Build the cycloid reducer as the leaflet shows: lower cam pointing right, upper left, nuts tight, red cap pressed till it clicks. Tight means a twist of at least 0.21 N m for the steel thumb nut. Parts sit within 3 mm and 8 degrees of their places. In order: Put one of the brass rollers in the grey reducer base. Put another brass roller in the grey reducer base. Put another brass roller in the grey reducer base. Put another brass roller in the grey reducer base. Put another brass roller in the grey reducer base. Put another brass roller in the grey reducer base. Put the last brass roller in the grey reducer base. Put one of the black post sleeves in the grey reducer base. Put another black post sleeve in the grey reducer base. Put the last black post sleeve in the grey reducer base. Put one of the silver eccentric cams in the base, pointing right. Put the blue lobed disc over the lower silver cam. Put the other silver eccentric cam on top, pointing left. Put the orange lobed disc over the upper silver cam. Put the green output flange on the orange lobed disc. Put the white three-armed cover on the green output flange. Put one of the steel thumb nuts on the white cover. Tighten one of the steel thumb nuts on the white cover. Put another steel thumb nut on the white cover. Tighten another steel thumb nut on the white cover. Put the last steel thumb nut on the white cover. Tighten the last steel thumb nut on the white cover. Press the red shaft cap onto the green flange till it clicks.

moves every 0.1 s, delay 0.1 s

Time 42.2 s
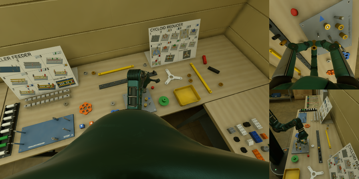C561 R513674344499600501438501421011t500487652i511506652m487508652e501643270

R503504496t500509496i487493493m514492492
R501501499i487493493
R500500499499500500500t500509495
hold
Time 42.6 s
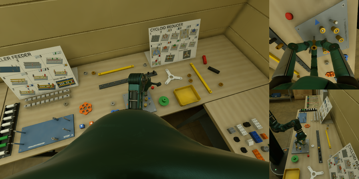C561 R514676341500600500437500422012t500486652i511507652m487508652e501643266

R500500500
hold
hold
R501506501
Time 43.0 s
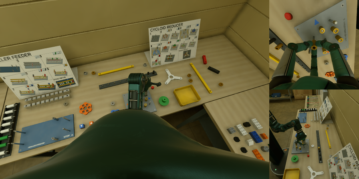C561 R514676341500600500437500422012t500486651i511507652m487508652e501643266

R501512501
R501517500
R501518500501500500500t500507497i490495495m511494494
R501518500t500502499i496498498m504498498
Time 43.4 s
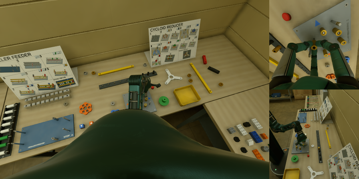C561 R515681341500600500437500422012t500486651i512507652m487508652e501644265

R500516500t500499500i501500500m499500500
R500510500t500499500i501501500
R500504500t500498500i501501500m499501500
Rt500498500i502501500m498501500
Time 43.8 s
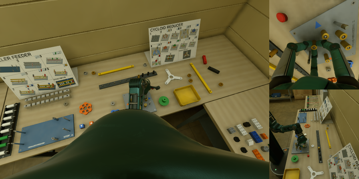C561 R515687341500600500437500422016t500485652i513508653m485509652e501644263

Rt500496500i503502500m497502500
Rt500497500
R500494500i503502500
R500481500t500498500
R499472511500496500500i502501500
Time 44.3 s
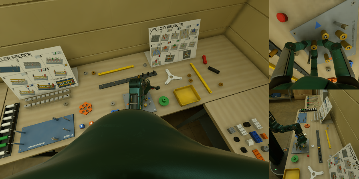C561 R515686341500600500437500422023t500481652i516509653m482510652e501644263

R496471532500491500500
R494478551499487500500t500498501i502501500m499501500
R492488561499486500500
R492497563500486500500t500498500
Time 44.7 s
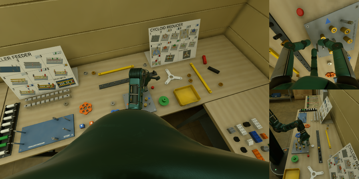C561 R513675354500600500447500415026t500479652i518511653m481511652e502640277

R492502561501486500500
R493505551501488501500
R496509534501492501500
R498510518
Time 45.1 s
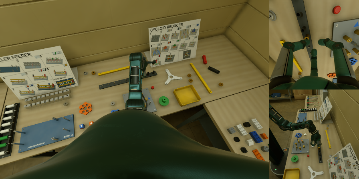C561 R510675378500600499464499407029t500477652i519511653m481511652e502629297

R499507508502499500500
hold
R500501501
R500501501500500500500
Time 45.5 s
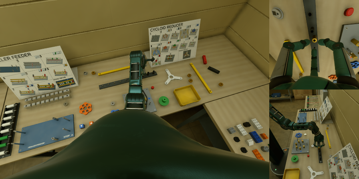C561 R510678383500600500468500405029t500477652i519511653m481511652e502626301

hold
hold
R500500499
hold
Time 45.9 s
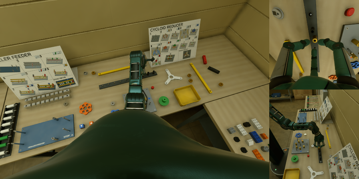C561 R510678384500600500468500405029t500477652i519511653m481511652e502626301

hold
R500511499
R500522498t500502500i497499500m502499500
R500525498t500504500i496497500m504497500
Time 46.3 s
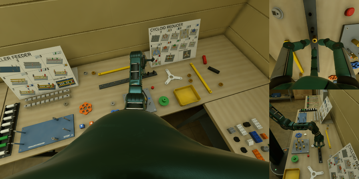C561 R510680383500600500468500405029t500477652i519511653m481511652e502626301

R500520500t500504500i495497500
R500512500t500504500i495497500m505497500
Rt500504500i495497500m505497500
Rt500504500i495497500m505497500
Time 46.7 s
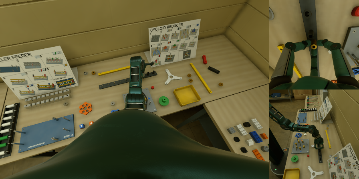C561 R510688383500600500468500405019t500481652i515508653m485509653e502626300

Rt500502500i499500499m501500499
R500499500t500505497i492495495m508495495
R500495500t500511494i484491490m516491490
R500489500t500515492i479488487m521488487
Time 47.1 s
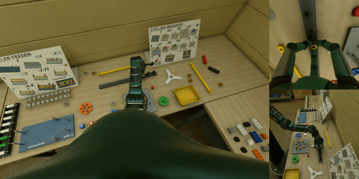C561 R510688383500600500468500405014t500484652i513507653m487507652e502627300

R500478499500503500500
R499467496500506500500i481489488
R497457487500511500500
R496454474499516500500
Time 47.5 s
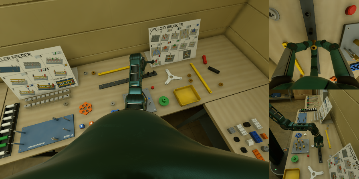C561 R510680382500600500464500407011t500485651i511506652m488507652e502627300

R493464458499519500500
R492477447499519500500
R491492440499518500500
R491503440499518500500
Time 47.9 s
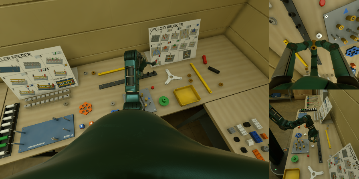C561 R507664366500600501442501419011t500485651i511506652m488507652e499633291

R491517446498518500500
R493525455498517500500
R496526472498512500500
R498522488499507500500
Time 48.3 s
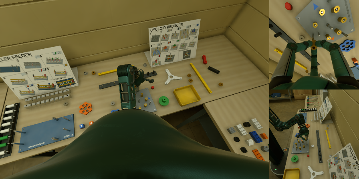C561 R504670344500600501423500437011t500485651i511506652m488507652e497641274

R500514497499504500500
R500507499
hold
hold
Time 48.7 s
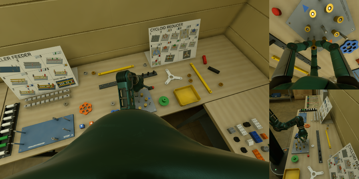C561 R503676341500600500418500442011t500485651i511506652m488507652e497642270

R500500499
hold
R500500500
hold
R500501500i481490488m521488486
R500506500i481491488
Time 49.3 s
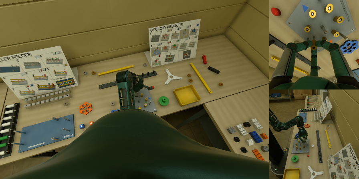C561 R503676340500600500418500442011t500485651i511506652m488507652e497643269

R500511499i481491488
R500515499i481491488
R500518500t500510495i485493492m516491491
R500518500t500503498i495497497m506497497
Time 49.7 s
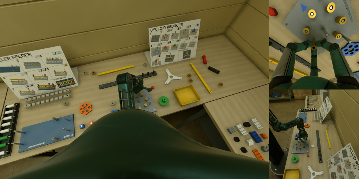C561 R503681340500600500418500442011t500485651i511506652m488507652e497643268

R500516499t500499500i501500500m499500500
R500510499t500499500
Rt500499500i501501500m499501500
Rt500498500i502501500m499501500
